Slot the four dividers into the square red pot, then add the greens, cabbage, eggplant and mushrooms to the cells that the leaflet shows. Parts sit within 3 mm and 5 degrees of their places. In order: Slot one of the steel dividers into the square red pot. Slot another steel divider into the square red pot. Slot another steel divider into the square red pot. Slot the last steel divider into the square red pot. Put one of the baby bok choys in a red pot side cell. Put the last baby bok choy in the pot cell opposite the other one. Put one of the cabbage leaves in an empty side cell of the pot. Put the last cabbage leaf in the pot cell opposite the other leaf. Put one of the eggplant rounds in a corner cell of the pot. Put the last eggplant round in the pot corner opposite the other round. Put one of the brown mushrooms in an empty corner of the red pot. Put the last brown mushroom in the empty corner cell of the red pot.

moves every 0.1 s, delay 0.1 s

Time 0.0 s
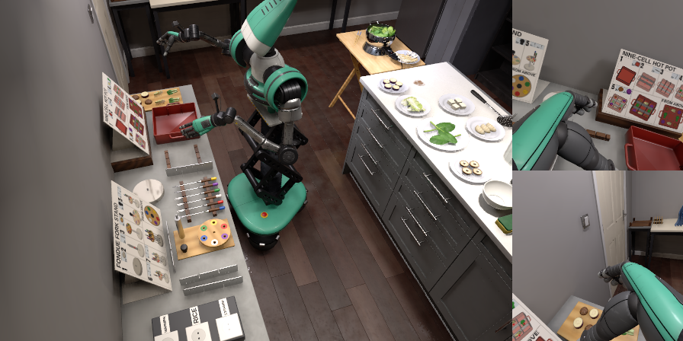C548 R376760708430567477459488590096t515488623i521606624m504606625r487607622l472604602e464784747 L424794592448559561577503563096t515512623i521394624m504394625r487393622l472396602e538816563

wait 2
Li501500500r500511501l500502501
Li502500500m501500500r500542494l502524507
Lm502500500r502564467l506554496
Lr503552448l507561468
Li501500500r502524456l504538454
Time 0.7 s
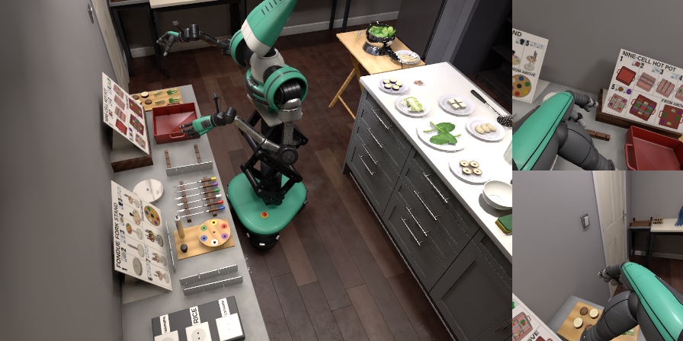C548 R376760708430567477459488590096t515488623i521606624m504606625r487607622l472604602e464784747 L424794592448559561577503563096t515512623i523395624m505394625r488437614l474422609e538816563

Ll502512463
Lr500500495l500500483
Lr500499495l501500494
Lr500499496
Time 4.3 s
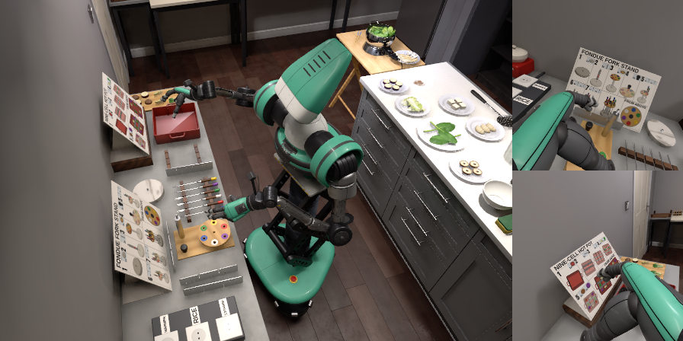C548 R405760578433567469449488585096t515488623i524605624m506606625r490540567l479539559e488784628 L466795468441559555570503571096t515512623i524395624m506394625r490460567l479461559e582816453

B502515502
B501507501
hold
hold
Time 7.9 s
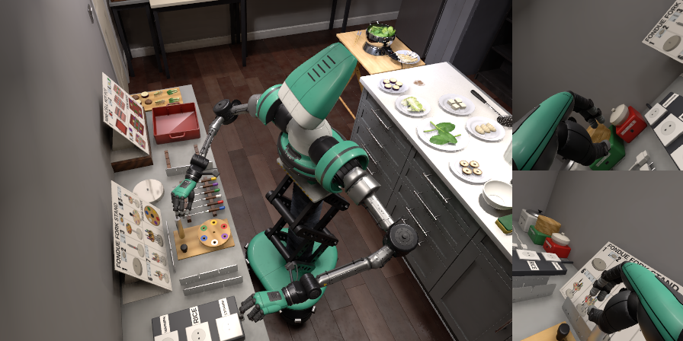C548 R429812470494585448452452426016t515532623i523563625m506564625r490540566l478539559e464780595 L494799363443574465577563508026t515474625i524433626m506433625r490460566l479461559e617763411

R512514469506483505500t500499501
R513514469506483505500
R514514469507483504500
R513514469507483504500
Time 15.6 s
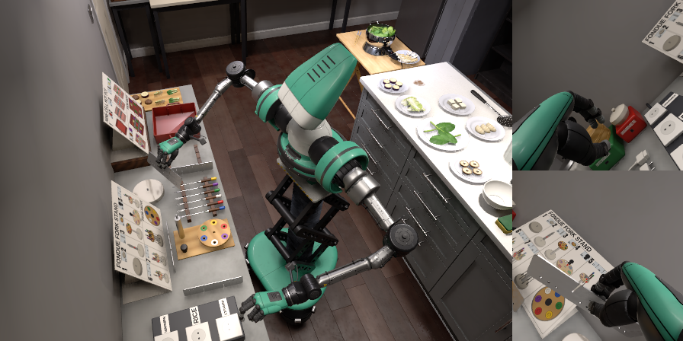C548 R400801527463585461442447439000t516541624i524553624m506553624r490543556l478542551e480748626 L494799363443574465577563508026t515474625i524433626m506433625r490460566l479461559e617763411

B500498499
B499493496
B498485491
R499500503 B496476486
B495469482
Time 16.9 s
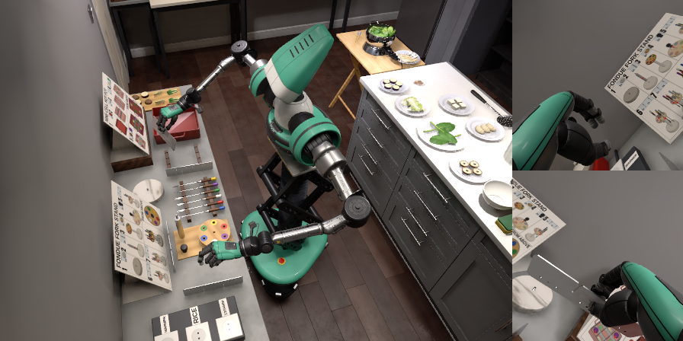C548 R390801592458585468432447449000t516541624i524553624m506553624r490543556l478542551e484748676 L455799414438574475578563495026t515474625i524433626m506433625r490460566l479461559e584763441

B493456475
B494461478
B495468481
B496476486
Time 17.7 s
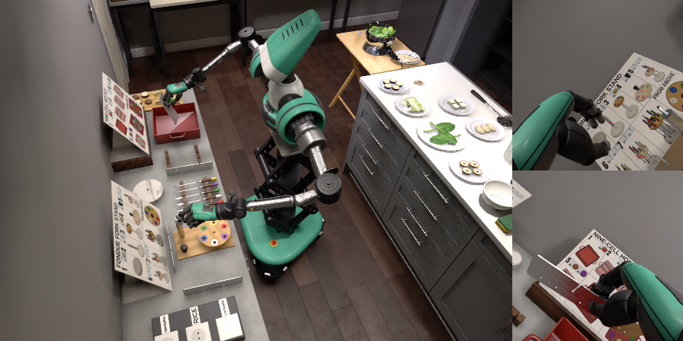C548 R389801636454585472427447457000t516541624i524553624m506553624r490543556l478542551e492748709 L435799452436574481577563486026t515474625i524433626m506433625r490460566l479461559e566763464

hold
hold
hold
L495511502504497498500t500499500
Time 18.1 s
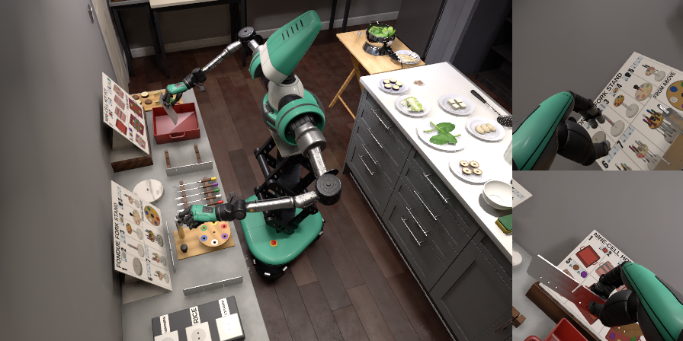C548 R389801635454585473427447456000t516541624i524553624m506553624r490543556l478542551e492748709 L434799451436574482577563487026t515474625i524433626m506433625r490460566l479461559e566763464

L488525503507494496500
L483531505509493495500i500501500m500501500
L482534507510493494500t500499500
L482535508511492494500t500497499i500502499m500502499
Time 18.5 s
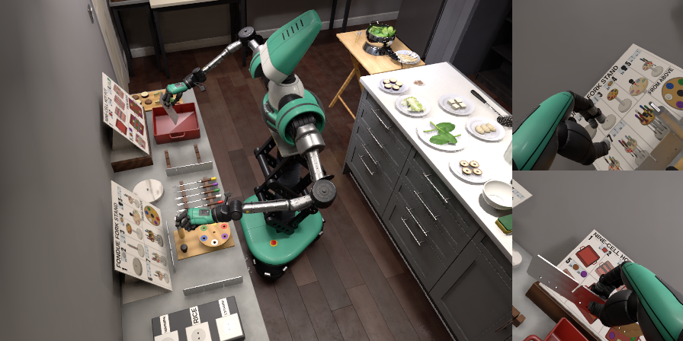C548 R389801635454585473427447456000t516541624i524553624m506553624r490543556l478542551e491748709 L430808453441579484580559498025t515473625i524433626m506433625r490460566l479461559e562776467

L481536508511491494500t500499500i500501500m500501500
Rt501518492i497490496m500493497 L481536508511491494500t500497500i500501500m500501500
L481536507511491494500t500494499i500503500m500503500r500500498l500499499
L486528506508494495500t500499500i500501500m500501500r501500500l500499500
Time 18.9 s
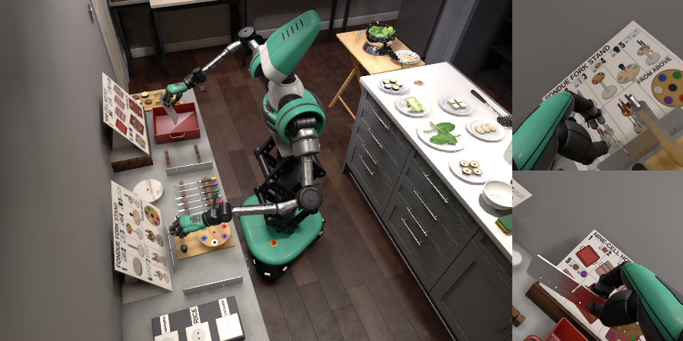C548 R389801635454585473427447456000t516541624i524553624m506553624r490543556l478542551e492748709 L422824457450586492585550517022t515471624i524434625m506435625r490460566l479461559e550793476

L494513503503497498500t499501500r500500501l500500501
L500503500m500499500r500500501
Lt500502500
Lt500501500
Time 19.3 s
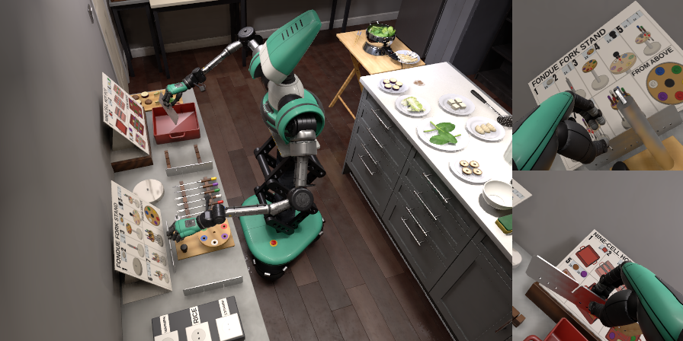C548 R389801635454585473427447456000t515541624i523553625m506553625r490543556l478542551e491748708 L419832458455589495586545525019t515470624i524436625m506436625r490460566l479461560e545798480

hold
hold
L500499501
hold
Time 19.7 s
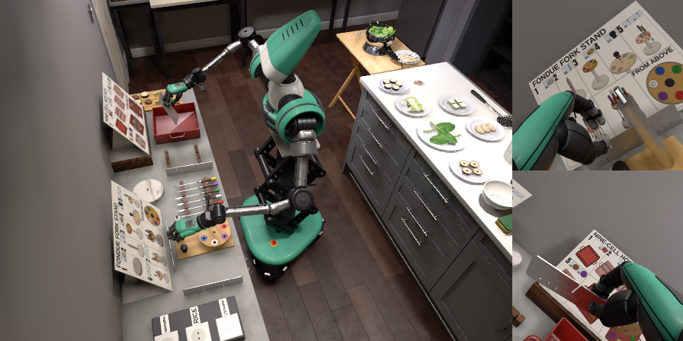C548 R389801635454585473427447456000t515541624i523553625m506553625r490543556l478542551e492748709 L419832458454589495586545525020t515471624i524436625m506436625r490460566l479461560e545798480

hold
hold
L490512501501500498500
L480525502502500496500
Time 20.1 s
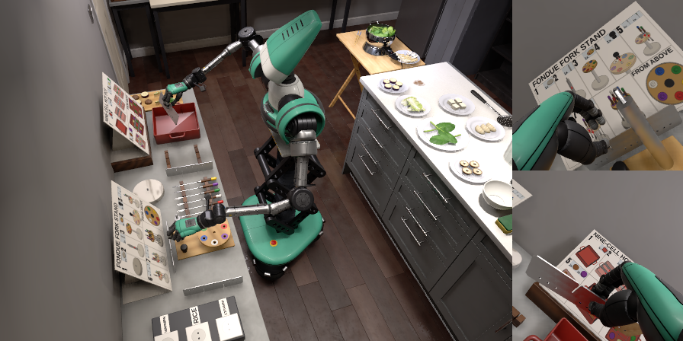C548 R389801635454585473427447456000t515541624i523553625m506553625r490543556l478542551e491748708 L418832459455589495586545525020t515471624i524436625m506436625r490460566l479461560e545798481

L478530502502500496500
L481529502502500496500
L489526502
L497522501
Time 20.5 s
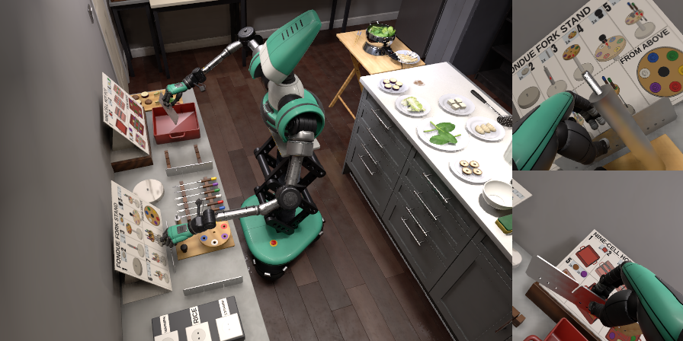C548 R389801635454585473427447456000t515541624i523553625m506553625r490543556l478542551e491748708 L410845460460592498588539526020t515471624i524436625m506435625r490460566l479461560e533799484

L501514500
hold
hold
L500500500t500497500i500502500m500502500
Lt500495500i500505500m500505500
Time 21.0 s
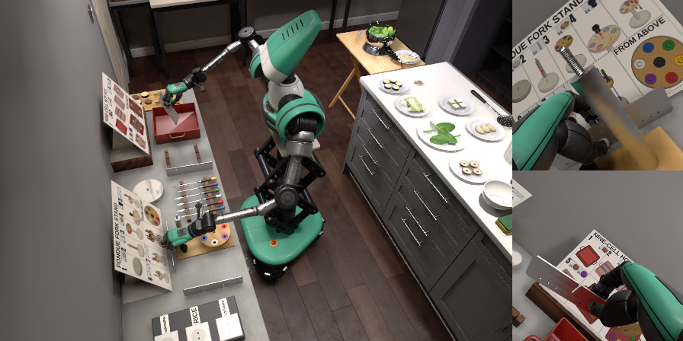C548 R389801635454585473427447456000t515541624i523553625m506553625r490543556l478542551e492748709 L410850460460592498588539526020t515471624i524436625m506436625r490460566l479461560e531800485

hold
Lt500496500i500505500m500505500
Rt502518492i498491497m499492496 Lt500496500i500505500m500505500
Lt500496500i500505500m500505500
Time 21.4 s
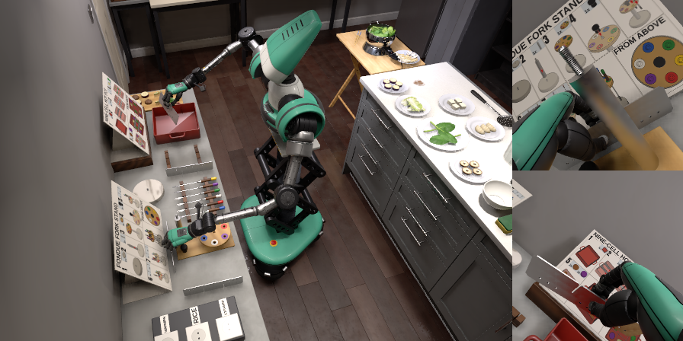C548 R389801635454585473427447456000t515541624i523553625m506553625r490543556l478542551e492748709 L410850460460592498588539526009t515466624i524441625m506441625r490460566l479461560e531800485

Lt500496500i500505500m500505500
Lt500496500i500505500m500505500
Lt500496500i500505500m500504500
Lt500496499i499502499m500502499
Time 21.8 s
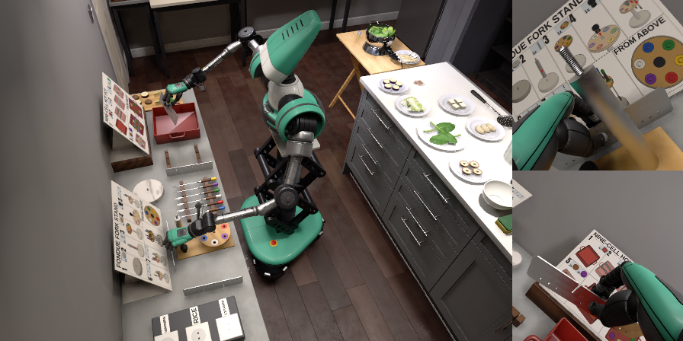C548 R389801635454585473427447456000t515541624i523553625m505553625r490543556l478542551e491748708 L409850460460592498588539526000t515462625i524446626m507447626r490460566l479461560e531800485

L501499500t501488495i498505497m499504497r500500498l500500498
L500493500t502480491i498508495m499507495r500500497l501500497
L500484499t502479491i498509496m499509495r500500497
L501474499r500500497l501499497
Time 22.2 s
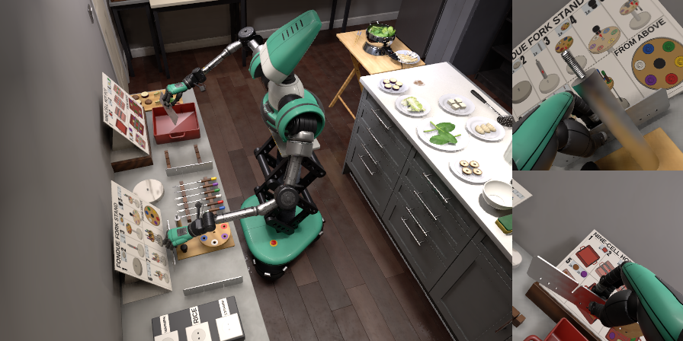C548 R389801635454585473427447456000t515541624i523553625m505553625r490543556l478542551e491748708 L409848460460592498588539526000t515460624i524448625m506448624r490460564l479461558e531800485

L503466501i498509496r500500497
L503456501r500500497l500500498
L503449500500501501500r500500497l500500498
L502447501
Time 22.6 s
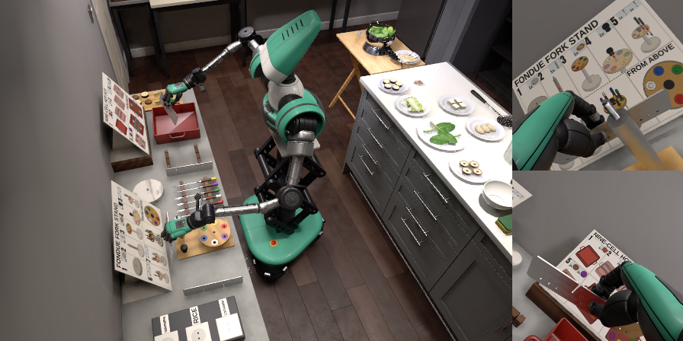C548 R389801635454585473427447456000t515541624i523553625m505553625r490543556l478542551e491748708 L411832460460592498588539526000t515460624i524448625m506448625r490460561l479460555e534798482

L502447501500501500500i497509497r500499497l500499498
L502446500500502500500
L502449503500502501500
L501459514500502501500t503481492r499499499l500499498
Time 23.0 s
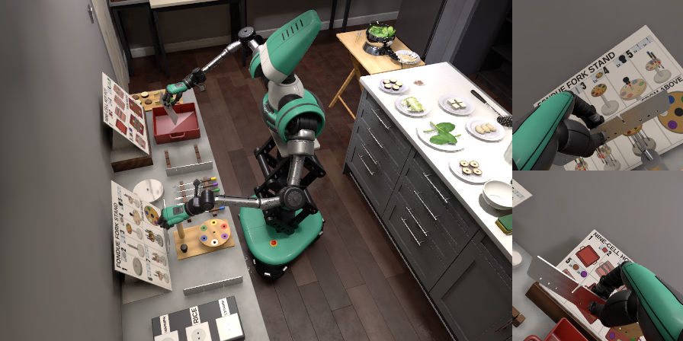C548 R389801635454585473427447456000t515541624i523553625m505553625r490543556l478542551e491748708 L411809460459591498588540524000t515460624i523448625m506448625r490459558l479459553e535792477

L499472527500503501500
L497485540500505502500
L497495549501505502500r500499499
L497500552501505502500
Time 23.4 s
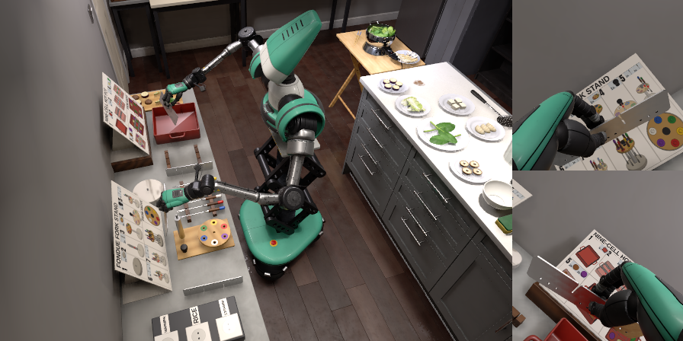C548 R389801635454585473427447456000t515541624i523553625m505553625r490543556l478542551e491748708 L411799474457590500589542520000t515460624i523448625m506448625r490458557l478459551e534791476

L497499552500505503500
L497499552500505503500
L497499553500505502500
L497499553500505502500
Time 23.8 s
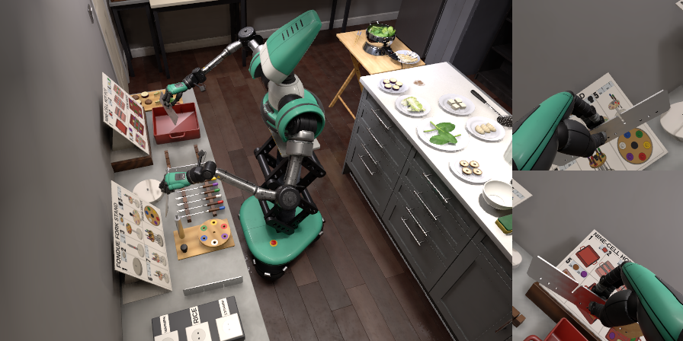C548 R389801635454585473427447456000t515541624i523553625m505553625r490543556l478542551e491748708 L409799497454589504588545513000t515460624i523448625m506448625r490458556l478459551e532797482

L497499552500505502500
L497499552500505502500
L497498552500505502500
L497498552500505503500
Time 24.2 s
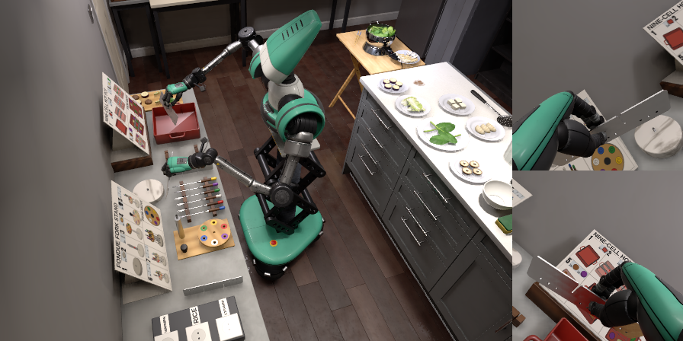C548 R389801635454585473427447456000t515541624i523553625m505553625r490543556l478542551e491748708 L408799520452587507588548507000t515460624i523448625m506448625r490458556l478459551e526802490

L497498552500505503500
L497499552500505502500
L497499552500505502500
L497500552500505502500
